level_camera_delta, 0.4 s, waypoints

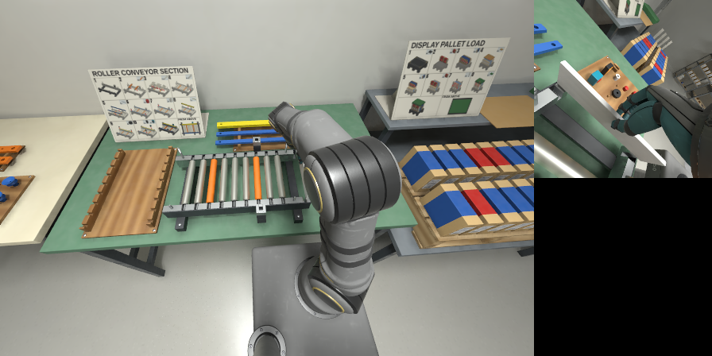R 127 520 427, -10 99 -1, 99 10 7, 4, tips 13 32 105, 18 48 103, 4 47 102. Base. Camera 1466, 0 82 57, 100 0 0

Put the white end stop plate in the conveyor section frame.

R496504499500500501496t500510497i500496499m499495498 B500500500
